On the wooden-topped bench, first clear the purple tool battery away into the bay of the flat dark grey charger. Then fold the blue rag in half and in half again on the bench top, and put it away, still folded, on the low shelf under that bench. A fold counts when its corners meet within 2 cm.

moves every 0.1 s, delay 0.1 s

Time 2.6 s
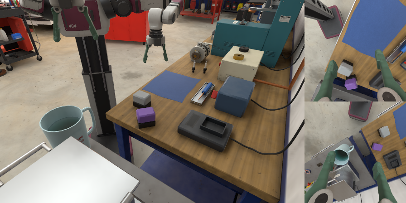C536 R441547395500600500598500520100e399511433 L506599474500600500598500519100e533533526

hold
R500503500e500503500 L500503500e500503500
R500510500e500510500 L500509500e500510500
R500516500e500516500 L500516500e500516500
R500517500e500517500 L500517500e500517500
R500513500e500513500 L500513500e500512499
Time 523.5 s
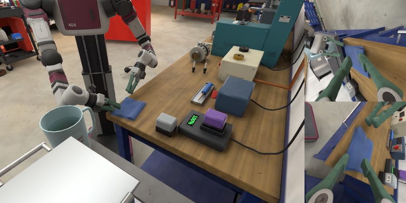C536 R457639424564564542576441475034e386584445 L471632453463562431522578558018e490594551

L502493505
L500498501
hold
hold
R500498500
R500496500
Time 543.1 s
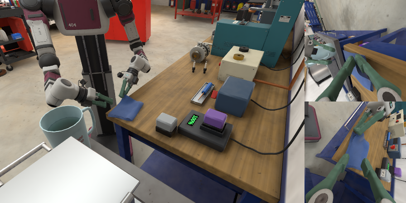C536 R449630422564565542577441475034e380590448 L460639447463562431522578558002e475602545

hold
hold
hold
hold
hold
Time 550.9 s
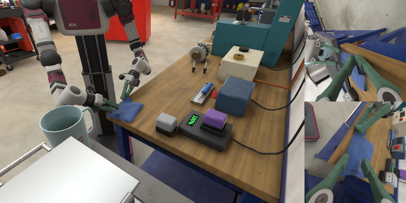C536 R455639423564565542577441475034e385585445 L462643447463562430522578558002e475602544

hold
hold
hold
hold
hold
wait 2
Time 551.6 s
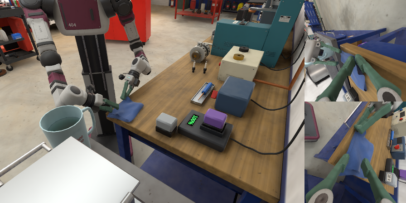C536 R455639423564565542577441475034e385585445 L462643447463562430522578558002e475602544

hold
hold
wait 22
R500498500
R500496500
R499493499 L500500499
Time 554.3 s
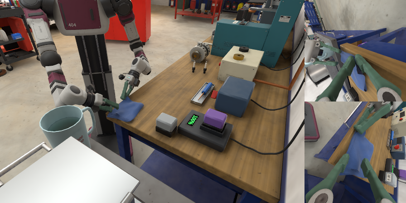C536 R455638423564565542577441475034e385586445 L462642447463562430522578558002e475602544

R497491499 L500499498
R494491497 L500497498
R492492496501500500466 L500495498
R493495496503502500500 L500496498
R494498495505505499500 L500498498
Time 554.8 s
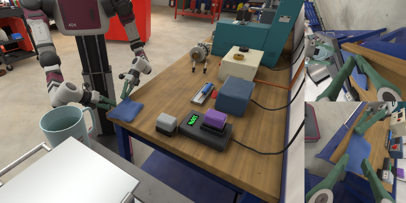C536 R452633422564564542576442472034e382588446 L462641446463562431522578558002e476602543

R493500494506507499500 L500499499
R493501493506508500500
R493501493507508500500
R492501493508509499500
R492502493509510499500
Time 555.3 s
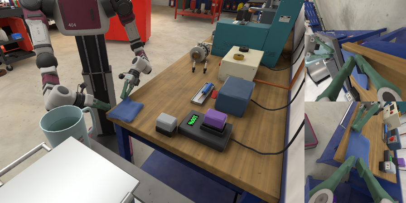C536 R448634418570559540571445456000e379588446 L462641446463562431522578558002e476602543

R492503493510511499500
R492503492511513499500
R493503493512514499500
R495503493512514499500
R496504494512514500500
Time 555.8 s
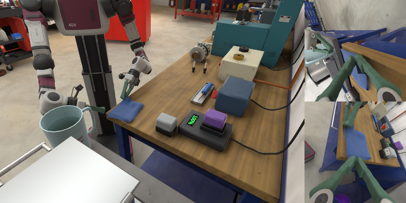C536 R444635414581549532554458427000e373591447 L462641446463562431522578558002e476602543

R498504495511513499500
R499505495511513498500
R499506495510513498500
R499507496509513499500
R500507498509512499500
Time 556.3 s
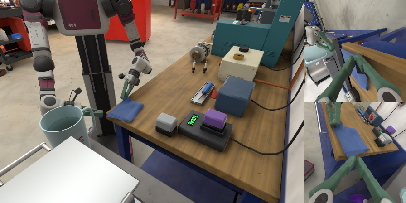C536 R443638411588542522535473410000e372594449 L462641446463562431522578558002e476602543

R500508499508510499500
R501508499507509499500
R501508500507508499500
R502508501506506499500
R503507501505505499500
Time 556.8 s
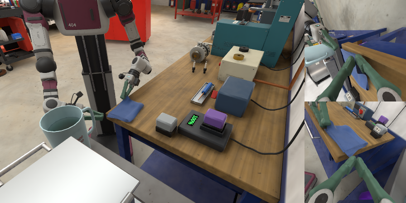C536 R443642411592537511518486403000e371597454 L462641446463562431522578558002e476602543

R502505501503503499500
R500502500501502500500
hold
hold
hold
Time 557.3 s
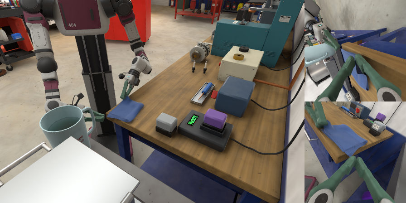C536 R444644411593536509513490401000e372597455 L462641446463562431522578558002e476602543

hold
hold
hold
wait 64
R502500500
R503500501
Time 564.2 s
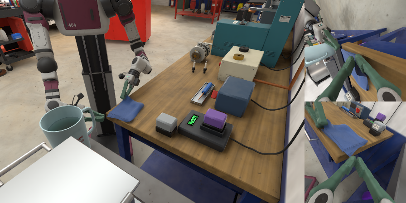C536 R444644411593536509513490401000e372597455 L462641446463562431522578558002e476602543

R503499501
R503499501
L500499500
L499499499
L499499497
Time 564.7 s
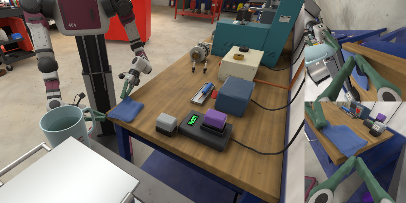C536 R446644411593536509513490401000e373597455 L462641446463562431522578558002e476602543

L498498496
L498499496
L497500495
L497500495
L498500495
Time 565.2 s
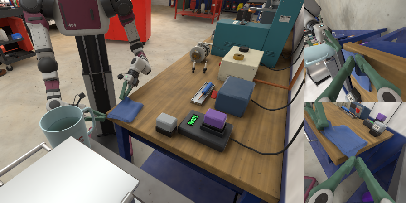C536 R445644411593536509513490401000e373597455 L461640443463562431522578558002e476603541

L498500495
L498500496
L499501498
L499501499
hold
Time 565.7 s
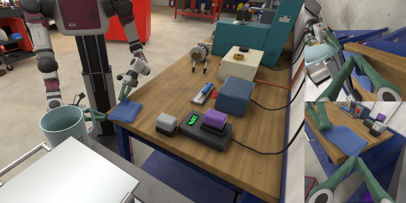C536 R445644411593536509513490401000e373597455 L460641441463562431522578558002e475604539

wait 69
L500499499
L499499498
L498500497
L498500496
L498500496
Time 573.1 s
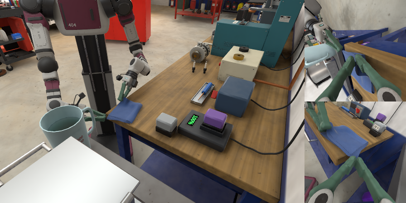C536 R445644411593536509513490401000e373597455 L459640440463562431522578558002e474605538

L497500497
L497500497
L498499497
L499500498
hold
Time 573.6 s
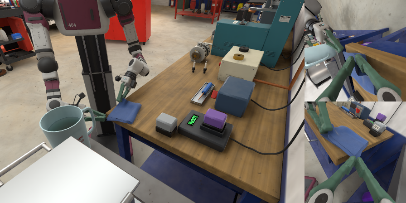C536 R445644411593536509513490401000e373597455 L458640439463562431522578558002e473605537

hold
hold
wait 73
R497498498497498500534
R494496496494496501500
R493494496492495502500
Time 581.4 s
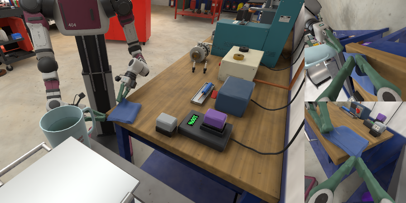C536 R445644411593537509514488402000e372597455 L458640439463562431522578558002e473605536

R495492497491494502500
R498490499491492502500
R502487500492490502500
R506485502491488502500
R508483503490487502500
